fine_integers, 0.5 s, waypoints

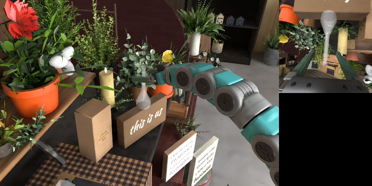R 734 126 1030, 91 17 -39, -18 98 0, 76. Camera 53 518 1463, 74 -40 -54, -48 -88 0
73382,12579,103023,-1824,19657,1184,7618

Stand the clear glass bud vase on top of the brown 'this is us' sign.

65927,11287,106282,-1820,19678,1181,7968
